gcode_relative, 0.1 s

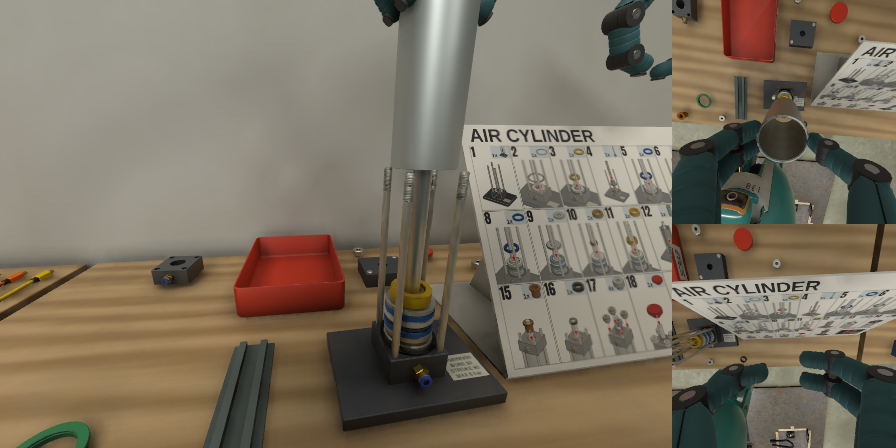R 442 -379 306, 0 0 -100, 0 -100 0, 29, tips 0 -24 129, 12 22 130, -12 22 130. L 412 -123 344, 0 1 -100, 2 -100 -1, 47, tips 0 32 145, 12 -32 147, -12 -32 146. Base. Head -9 17. Camera 201 -14 241, 94 -14 -30, -15 -99 0

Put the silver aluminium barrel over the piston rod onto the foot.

T2 G91 G1 X-0.1 Y-0.2 Z-2.1 A0.0 B0.0 C0.0 S31.7
